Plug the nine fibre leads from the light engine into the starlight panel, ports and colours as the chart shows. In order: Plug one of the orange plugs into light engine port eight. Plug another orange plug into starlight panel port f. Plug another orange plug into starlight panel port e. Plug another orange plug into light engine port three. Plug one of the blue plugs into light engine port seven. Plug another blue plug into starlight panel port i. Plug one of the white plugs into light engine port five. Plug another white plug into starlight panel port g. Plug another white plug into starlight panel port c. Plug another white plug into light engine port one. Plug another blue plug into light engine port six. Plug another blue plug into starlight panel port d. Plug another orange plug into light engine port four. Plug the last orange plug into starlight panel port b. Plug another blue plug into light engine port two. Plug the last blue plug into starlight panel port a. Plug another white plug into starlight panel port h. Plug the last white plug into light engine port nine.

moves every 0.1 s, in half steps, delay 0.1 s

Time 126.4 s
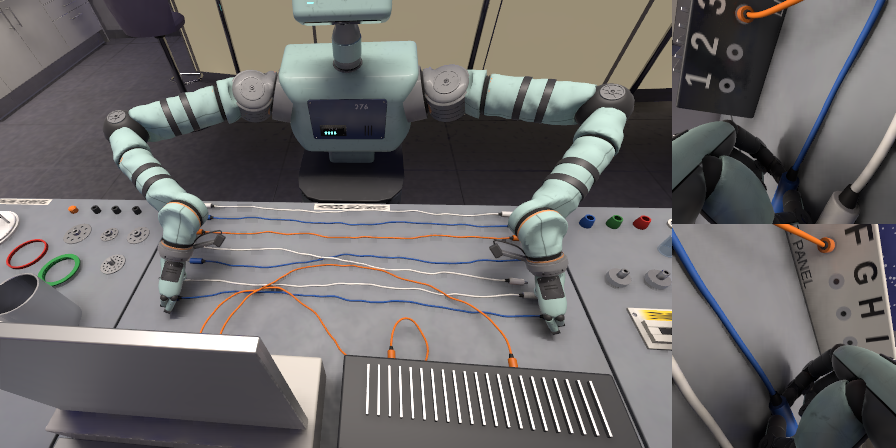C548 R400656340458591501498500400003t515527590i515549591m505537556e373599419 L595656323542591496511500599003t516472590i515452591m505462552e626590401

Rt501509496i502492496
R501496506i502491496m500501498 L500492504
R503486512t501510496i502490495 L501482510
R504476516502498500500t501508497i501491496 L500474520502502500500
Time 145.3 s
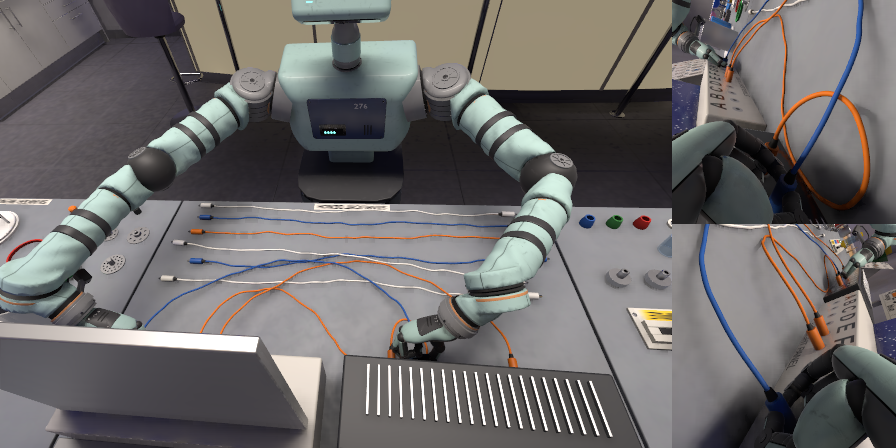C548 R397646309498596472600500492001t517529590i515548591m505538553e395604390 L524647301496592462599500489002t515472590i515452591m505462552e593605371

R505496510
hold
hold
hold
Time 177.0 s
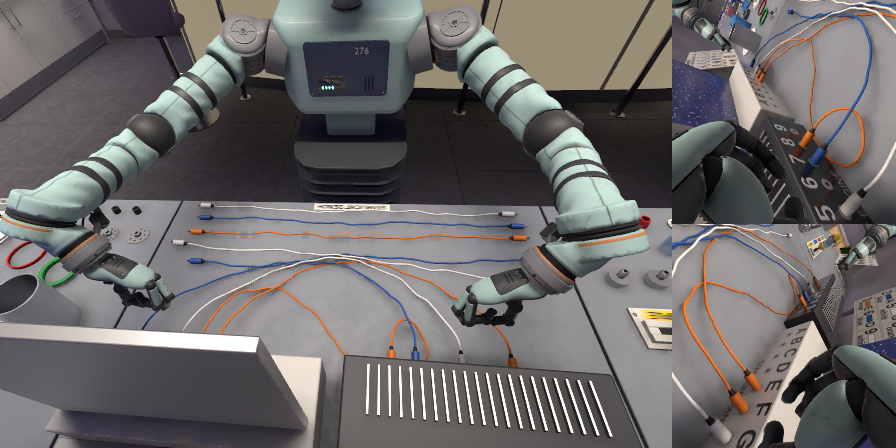C548 R414619318492595471598502479011t514523590i514556592m505536562e395594404 L548619306501595470600499501010t514477591i514444591m505464562e596591384

R490508539498528502500 L523510526498476500500
R488508541498528502500 L523510526498474500500
R486510544498528500500 L525512528498472498500
R486514546498530500500 L527512529498472498500
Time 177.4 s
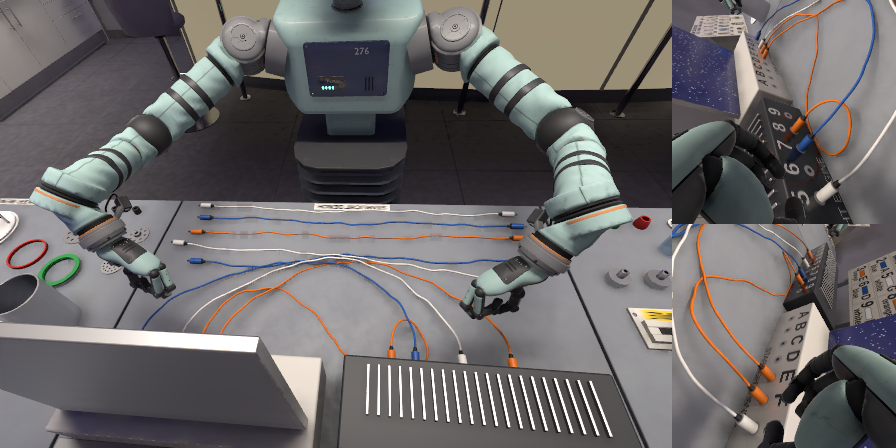C548 R412622326485595472591503459011t514523590i514556592m505536562e386599416 L553622311509595469598498521010t514477591i514444591m505464562e606594391

R485514548498534502500 L527512529498470498500
R485514548498534502500 L527514531498470498500
R485516548498534502500 L527516533498468498500
R485516550498534502500 L529516533498468498500
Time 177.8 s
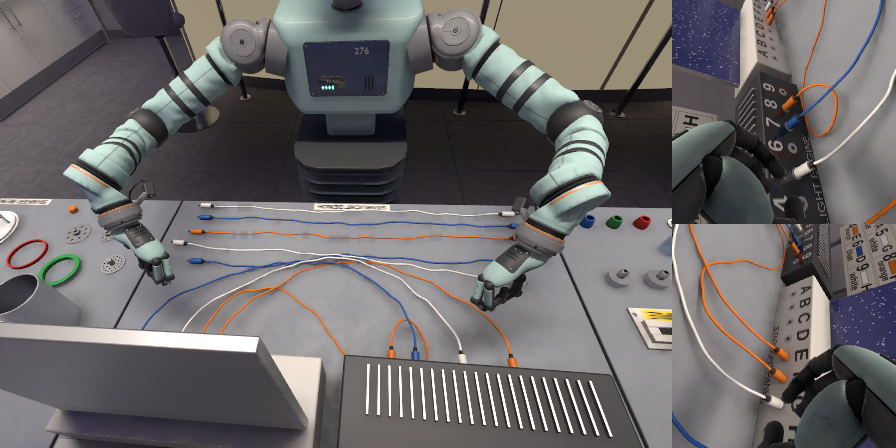C548 R408625336476594475577503437011t514523590i514556592m505536562e380602430 L559626317517594471590497543010t514477591i514444591m505464562e614595399

R485516550498534502500 L529518533498468498500
R487518552498534502500e489510547 L531518531498468498500
R487518552498536502500 L531518531498468498500
R485518550498536502500 L529520531498468498500
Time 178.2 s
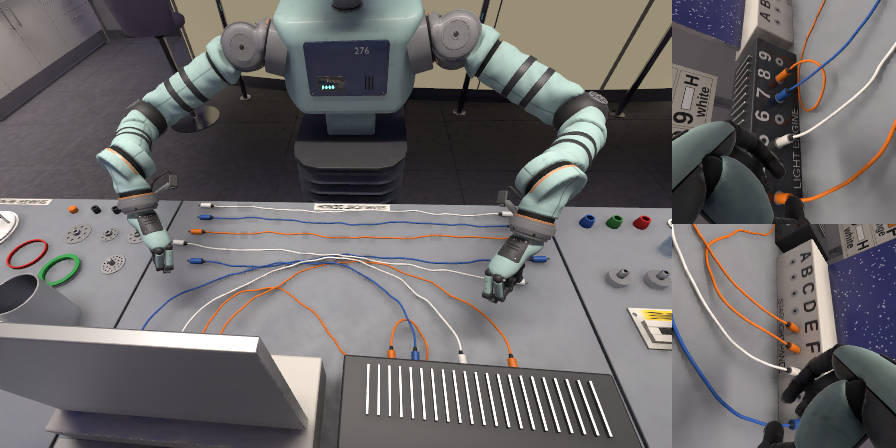C548 R404630348469593481558503418011t514523590i514556592m505536562e376603441 L566630324525593474576497565010t514477591i514444591m505464562e620595407

R485522550498534504500 L529520529498468498500
R485522550498534504500 L529518527498468496500
R485522548498532502500 L529520527498470496500
R485520546498532502500 L527520527498470498500
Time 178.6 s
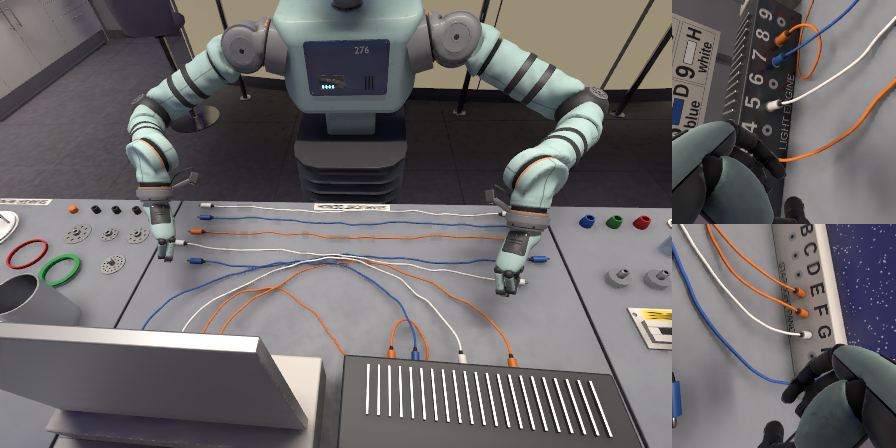C548 R400635359463592488534502406011t514523590i514556592m505536562e375605451 L573635331533592479558498581010t514477591i514444591m505464562e623597413

R485520546498532502500 L527520527498472498500
R486522544500528502500 L527520527498474498500
R488522539500526502500e511524525 L527520525498474498500
R490520537498526504500 L524518524498476498500
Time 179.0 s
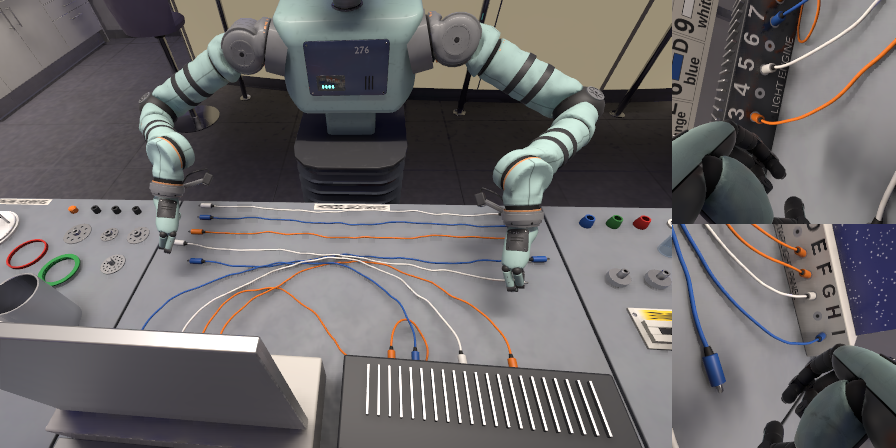C548 R397640368460591496511501401011t514523590i514556592m505536562e376609458 L579640337537592485539499592010t514477591i514444591m505464562e625599417

R489520535498524504500 L524518524500478498500
R489518533500522502500 L522518522500480498500
R491514531500520502500 L520518520498482498500
R491512527498518502500 L516516517498484498500
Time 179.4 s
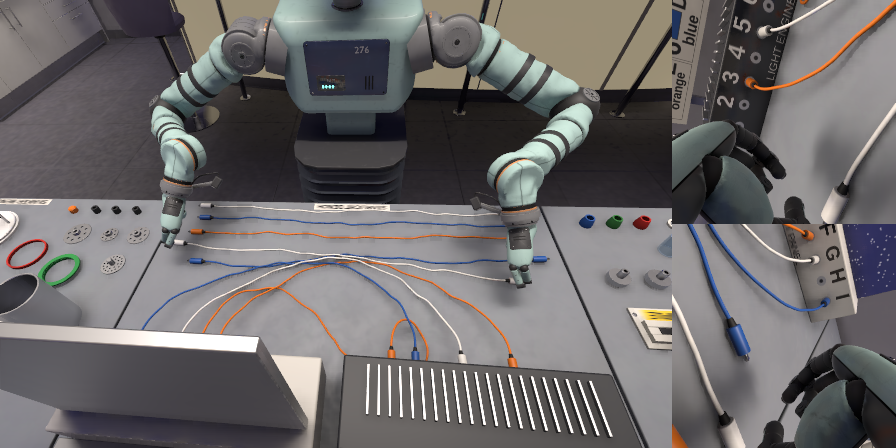C548 R394645376458591503493500400011t514523590i514556592m505536562e378613463 L584645341540591491524499597010t514477591i514444591m505464562e626602421

R494506517 L509508509
R499500506
hold
hold
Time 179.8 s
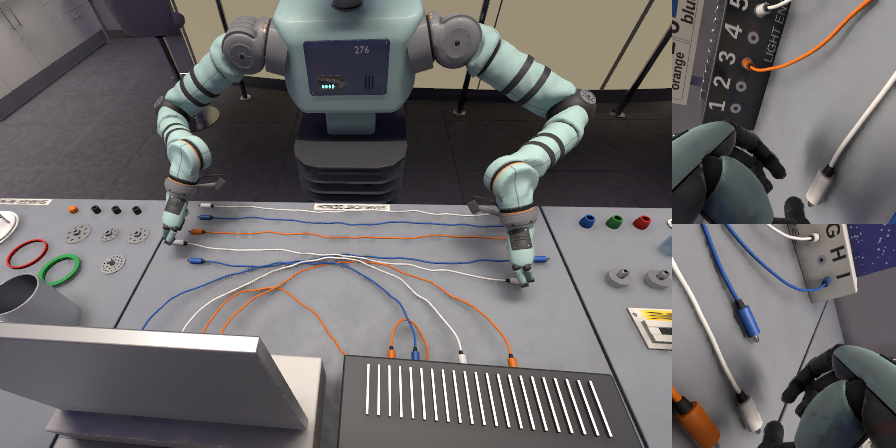C548 R393647379458591505487499401011t514523590i514556592m505536562e379614465 L586647343542591492518500598010t514477591i514444591m505464562e625603422

R500504498502504500500 L498504502
R500510496502508500500 L496510500
R497514492500508500500 L494512499
R497518492500506500500 L494514501
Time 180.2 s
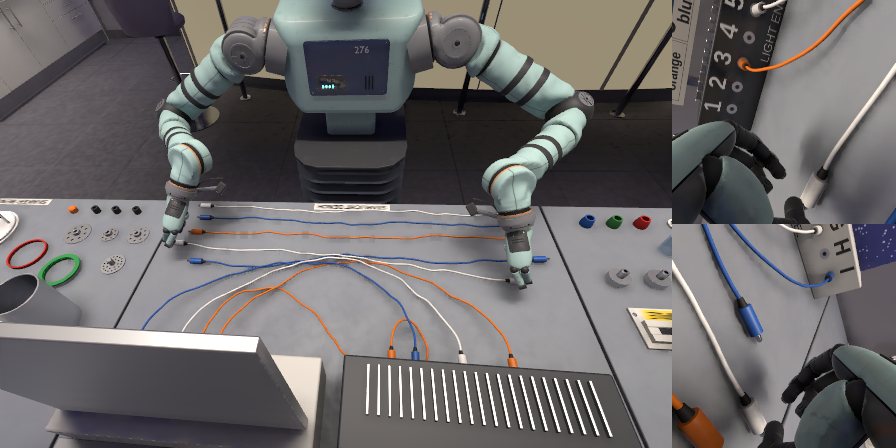C548 R393649378458591507483500402011t514523590i514556592m505536562e380616463 L585649343542591493518500598010t514477591i514444591m505464562e624605421

R498520496500504500500 L496518500
R498518500 L498518502
R498512498500498500500 L500514502
R497506494500494500500 L500512502
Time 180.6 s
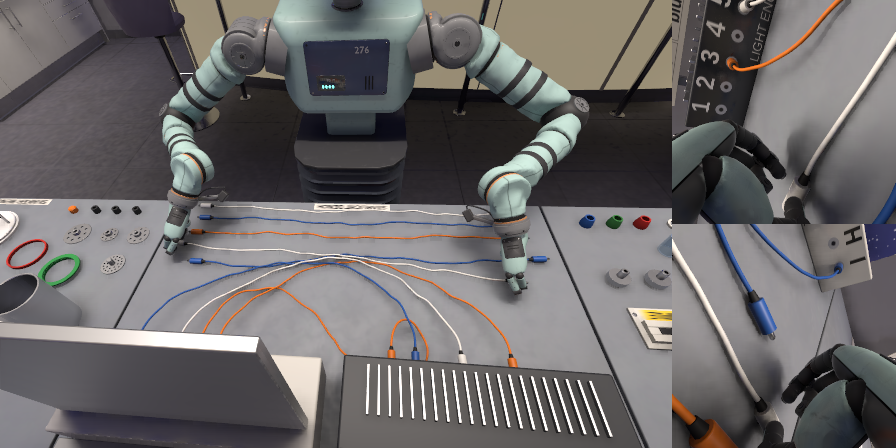C548 R392654377458591508482501402011t514523590i514556592m505536562e381618462 L585654343542591493518500598010t514477591i514444591m505464562e623607422

R498506496498494500500 L500510502
R500508500 L500504502
R500504502 L500500502
R500500502
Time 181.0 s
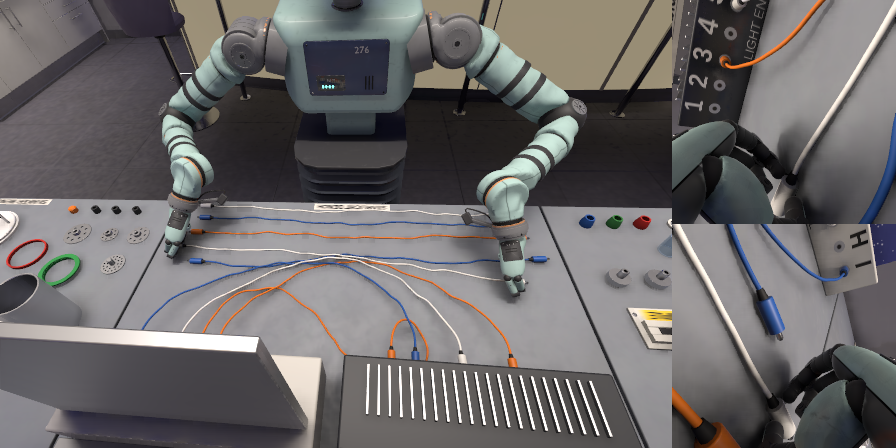C548 R392655376458591507484500401011t514523590i514556592m505536562e381618463 L585656343542591492518500598010t514477591i514444591m505464562e623608422

hold
hold
Rt500504500i500495500 Lt500496500i500504501
hold
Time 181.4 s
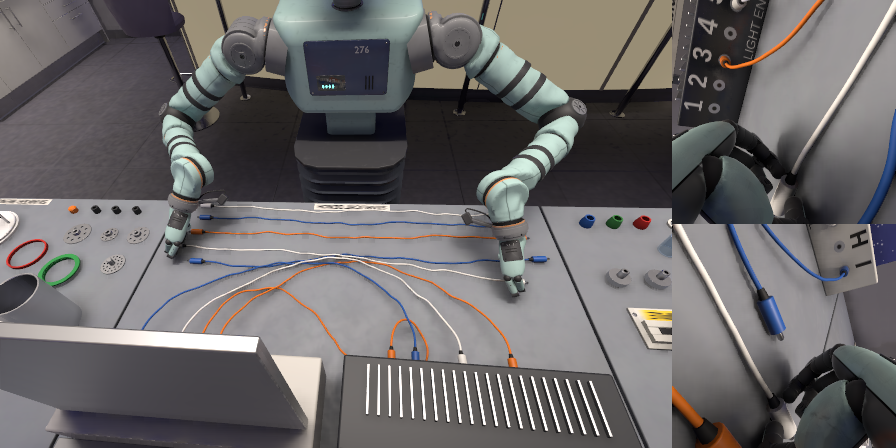C548 R392655376458591507484500401010t514523590i514555591m505536562e381618463 L585656343542591492518500598010t514476591i514444591m505464562e623608422

Rt500504500 Li500505500
Rt500503500i500495500 Lt501497500i501505500
Ri500495500 Li501505500
Rt500497500i500499500 Lt500503500i500501500
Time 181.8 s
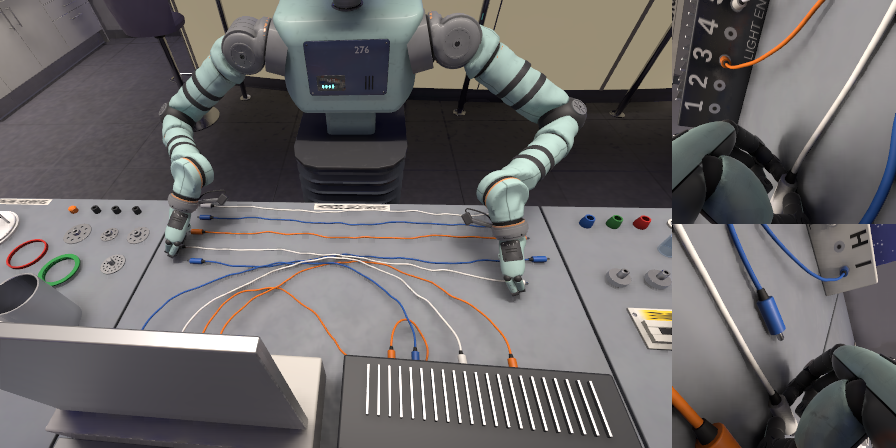C548 R392655376458591506484500401004t514527591i515550592m505536562e381618463 L585655343542591492518500598004t515473591i515449592m505464562e623608422

R500498502t500501498i500497498m500500499 Lt500499498i501504498m500500499
Rt501506496i501494496m500500497 Lt500494496i501507496m500500497
Rt501510495i502491495 Lt501490495i502509495
Rt501506498i501495498m500500497 L500498502t501492497i501506497m500500497
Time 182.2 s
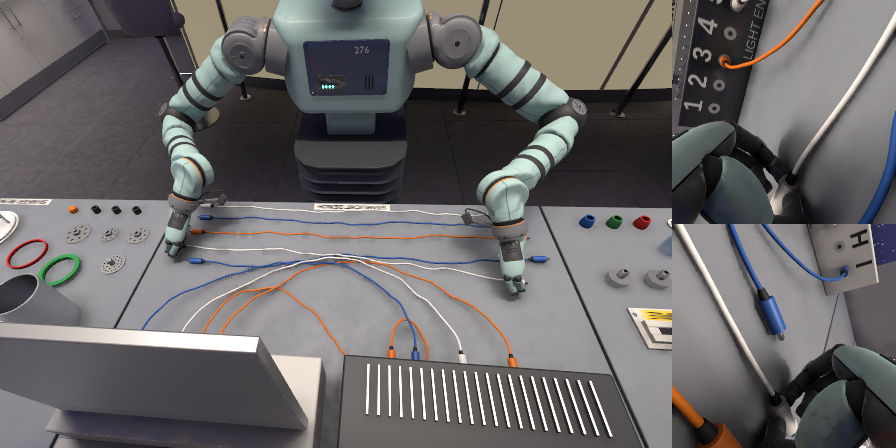C548 R392656376458591507484500401003t515527589i515549591m505536560e381618463 L585656343542591492518500598003t515473589i516451591m505464560e623608422

Rt500503500i500497499m500500497 Lt501495498i501505498m500500497
R500498502 Lt500496499i500504499
Rm500500497 L500500502m500500497
hold
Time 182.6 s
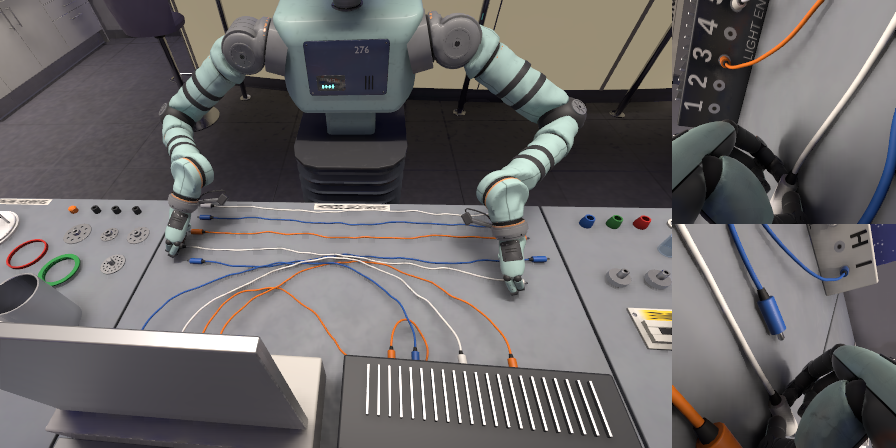C548 R392656376458591507484500401003t514527590i515549591m505536557e381618463 L585656343542591492518500598003t515473590i515451591m505463557e623608422

R500500502t501505499i501495499m500500497 L500498502t501495498m500500497
Lt501494498i501505498
Rt501506498i501494498m500500498 Lt501493497i501507497m500500498
R500498502t501507497i501493497m500501498 Lt501494497i501506497m500499498
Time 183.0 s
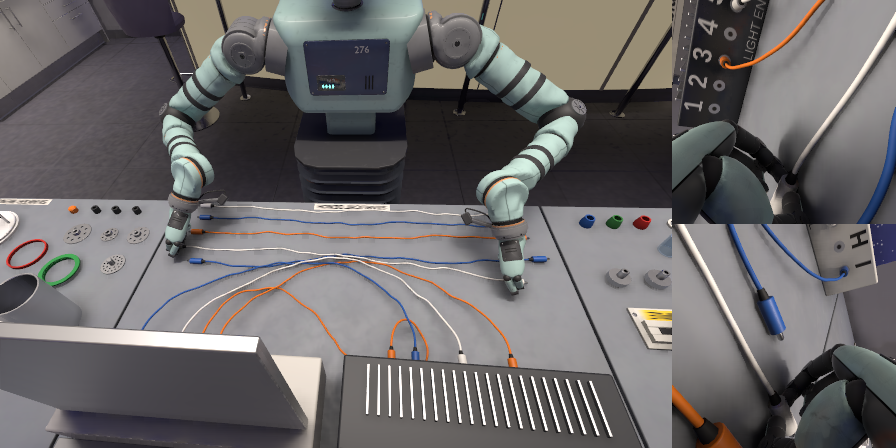C548 R392655376458591506484500401003t515527590i515549591m505537554e381618463 L585656343541591492518500598003t515473590i515451591m505463554e623608422

Rt501508496i501492496 Lt501493497
Rt501509496i502491496 Lt501492496i501507496
Rt501507497i502492496 Lt501491496i502508496
Rt501508497 Lt501492497
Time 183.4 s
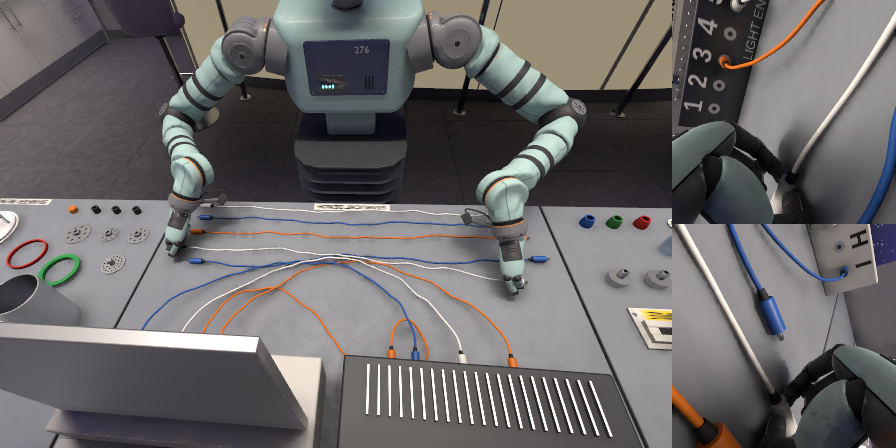C548 R392655376458591507484500401003t515528590i516549591m505537553e381618463 L585656343542591492518500598003t515472590i515451591m505462553e623608422

Rt501509496i501490495 Lt501496499i501504498
Rt501510496 Lt500495498i500505497
Lt500493498i500507497
Rt501507497i502493496 Lt500494498i500505498
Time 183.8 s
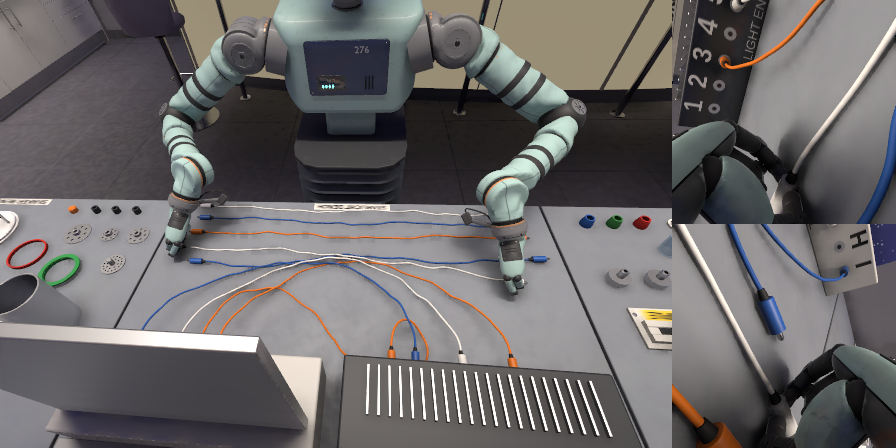C548 R392655376458591507484500401003t515528590i515549591m505537553e381618463 L585656343541591492518500598003t515473590i515451591m505462553e623608422

R500492504500498500500t501509496i502491495 L500492502t501496499i501504499
R503480506500496500500t501508497i502492496 L500478504500502500500t501495498i501505498
R503468506500494500500t500504499i500495498 L499468506500506500500t501496498i501504498
R501464508500492500500 L497464510500508498500
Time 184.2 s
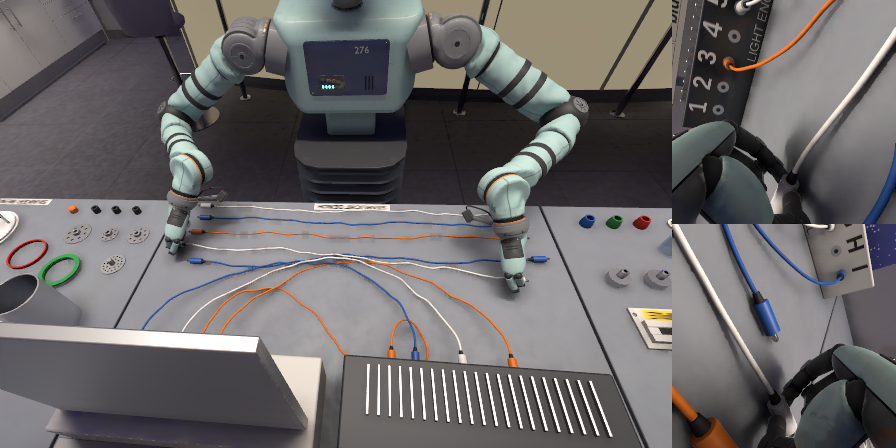C548 R392652376458591505487500401003t515528590i516549592m505537553e380616463 L584652343541591492521500598004t515473590i515451592m505462553e624606422

R503466508500490500500 L499464510500508498500
R507470505500490500500t501505498i501495497 L499470506502508500500
R508474501500488500500 L498474500502510500500
R510476497500484500500 L498476498500514498500
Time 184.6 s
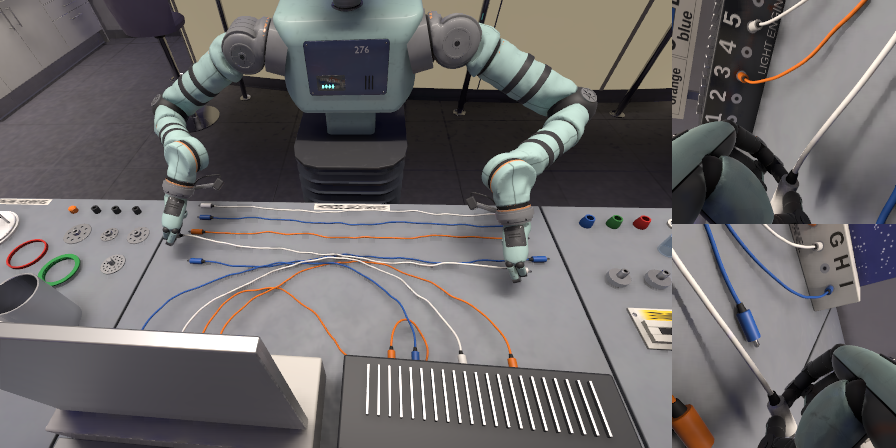C548 R394646377458591502495500400003t515527590i515549592m505537553e377611464 L584646344542590489527499596004t515473590i516451592m505462553e626601422

R514478495500482500500 L498476498500516498500
R517476492500482500500 L496476496502516500500
R523476490500480500500 L495476494502518500500
R527478485500476500500 L495478492502520498500
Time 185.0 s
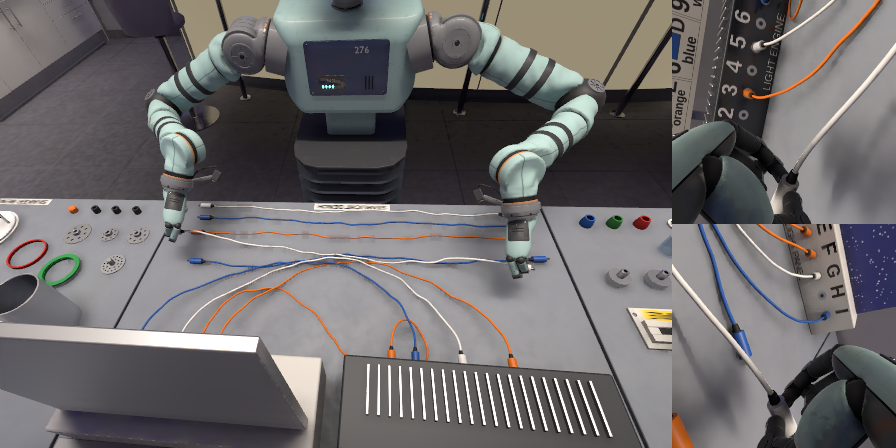C548 R398641375457590496510500401003t515527590i515549592m505537553e375607463 L583641343541590485540498592004t515473590i516451592m505462553e628596422

R530478481500474498500 L495478490502522498500
R534478478500474498500 L495478488502524498500
R538478474500472500500i501494497 L497478486500526498500
R541480472500470500500i501495498 L496480484500526498500
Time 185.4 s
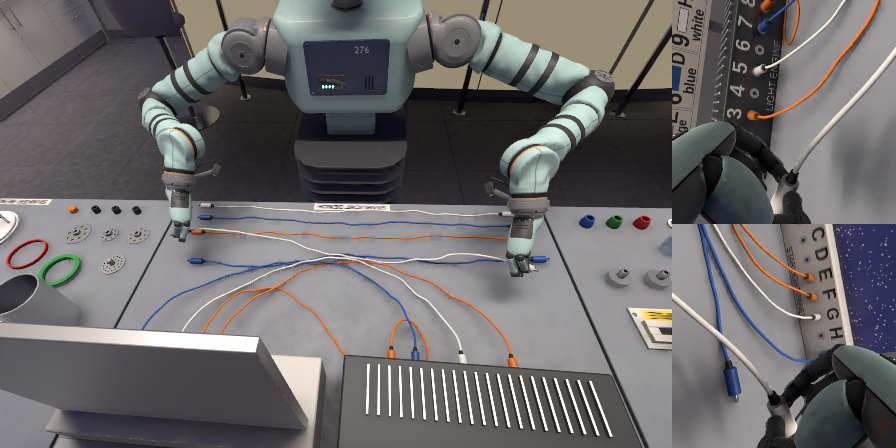C548 R405637369459590487530500405003t515527590i515549592m505537553e374605457 L582637340539589478556496583004t515473590i516451592m505462553e629592421

R545482469500468498500t501506497i501494497 L496482484502526498500
R547482465500468498500t501507497i501493496 L496482482502528498500
R547482465500468500500t501508496i502492495 L496484482502528498500i500505497
R547484467498468500500t501509496i502491495 L498484482502528498500
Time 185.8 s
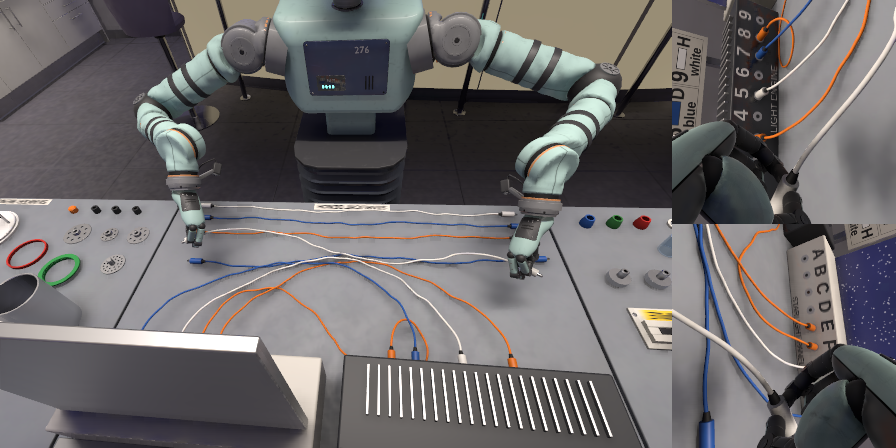C548 R416633361463590478553501415003t515527590i515549591m505537553e375604447 L581633335536589471572493569004t515473590i515451591m505462553e629588419

R545484467498470498500t501510496i502490495 L500484482502528498500t500494498i501506497
R543486466500470498500t501511495i501489494 L500484482502526498500t500495498i501504498
R541486464500470498500 L500486482500524498500t500494498i501505498
R541486464500472498500 L500488482500524498500t501493497i501506497
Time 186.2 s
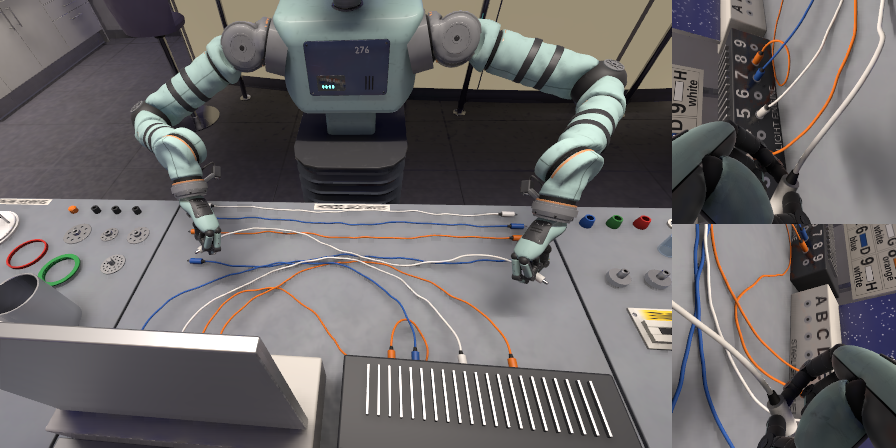C548 R426631353470591470571500430003t515528590i516548592m505537553e378605438 L581631330531589466584491553004t515473590i515451591m505462553e629586416

R539488464500474500500 L502488480502524498500t501492497i501508496
R537488464498474500500 L504490479502522498500t501491496i502509495
R535488464498474498500e524508457 L506488479500522498500t501490496
R535490464500476498500 L506488479500522498500i502509495
